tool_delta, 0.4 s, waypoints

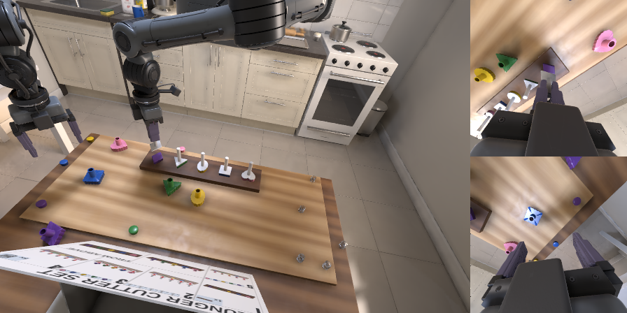R -434 447 464, 0 100 0, -76 0 -65, 94. L -205 469 560, 0 100 0, -51 0 86, 10. Base. Camera 604, 8 69 72, 99 -11 0

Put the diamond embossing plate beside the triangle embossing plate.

R500500500500500500500 L500501507500501498490 B500500500
